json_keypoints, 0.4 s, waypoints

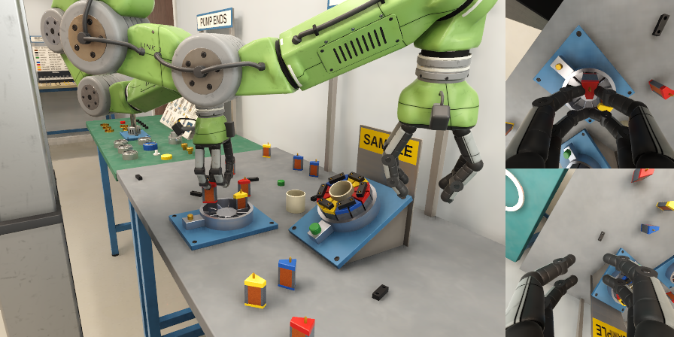R 391 -462 1077, 11 9 -99, -65 76 0, 40, tips 18 -28 147, 18 28 147, -18 28 147, -18 -28 147. L 250 -55 976, 5 -5 -100, 72 70 0, 11, tips 18 13 145, 18 -14 145, -18 -5 142, -18 5 142. Base. Camera -62 -785 1263, 46 83 -31, 88 -48 -1
{"right": {"points": [378.3, -472.8, 1195.5, 410.6, -485.0, 1076.7, 371.8, -439.2, 1076.6], "thumb": [18.4, -28.2, 146.9], "index": [18.4, 27.9, 146.9], "middle": [-18.4, 27.7, 146.6], "ring": [-18.4, -27.8, 146.7]}, "left": {"points": [244.2, -49.2, 1095.9, 261.1, -44.6, 976.2, 239.1, -66.0, 976.2], "thumb": [18.4, 12.8, 145.4], "index": [18.4, -13.9, 145.4], "middle": [-18.4, -5.1, 142.0], "ring": [-18.4, 4.6, 142.0]}, "base": [0.0, 0.0, 0.000]}

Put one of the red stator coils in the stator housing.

{"right": {"points": [378.5, -472.9, 1195.4, 411.1, -485.4, 1076.6, 371.7, -439.0, 1076.5], "thumb": [18.4, -28.3, 146.9], "index": [18.4, 28.0, 146.9], "middle": [-18.4, 28.3, 146.5]}, "left": {"points": [243.0, -52.1, 1090.1, 256.0, -51.2, 970.4, 241.6, -65.1, 970.4], "thumb": [18.4, -11.2, 132.4], "index": [18.4, 21.6, 124.3], "middle": [-18.4, 20.4, 125.9], "ring": [-18.4, -20.5, 125.9]}, "base": [0.1, -0.1, 0.000]}
